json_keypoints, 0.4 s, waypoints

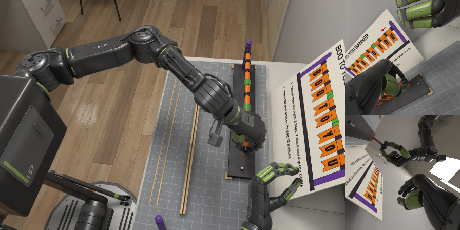R 734 7 238, 83 55 12, -56 79 27, 6, tips 15 36 124, 21 58 125, 4 58 125, -13 58 122, -28 60 109. L 644 127 135, 0 0 -100, -100 -1 0, 5, tips 15 -33 124, 15 -62 125, 7 -45 63, -10 -43 56, -21 -42 51. Base. Camera 561 -283 844, -16 57 -81, 98 17 -7
{"right": {"points": [634.4, -58.9, 224.3, 741.1, -3.4, 234.6, 726.5, 17.2, 241.6], "thumb": [15.2, 36.4, 124.5], "index": [21.0, 57.5, 125.2], "middle": [4.0, 57.7, 124.8], "ring": [-12.5, 58.3, 122.0], "little": [-27.5, 60.3, 109.3]}, "left": {"points": [644.3, 127.1, 254.8, 631.9, 127.0, 134.8, 656.9, 127.2, 134.8], "thumb": [15.1, -33.2, 124.3], "index": [15.4, -61.5, 125.2], "middle": [6.8, -44.9, 63.0], "ring": [-10.1, -43.4, 55.7], "little": [-21.4, -41.7, 50.9]}, "base": [0.0, 0.0, 0.000]}

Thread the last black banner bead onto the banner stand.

{"right": {"points": [634.3, -58.8, 224.5, 741.1, -3.5, 234.7, 726.3, 17.4, 241.8], "index": [21.0, 57.0, 125.7], "middle": [4.1, 57.8, 124.8], "ring": [-12.5, 58.2, 122.0]}, "left": {"points": [644.6, 133.6, 254.4, 634.7, 133.4, 134.4, 654.7, 133.6, 134.4], "thumb": [16.1, -45.6, 120.5], "index": [17.3, -49.8, 121.4], "middle": [6.8, -44.4, 63.1], "ring": [-10.5, -42.9, 55.8], "little": [-20.9, -41.3, 51.3]}}
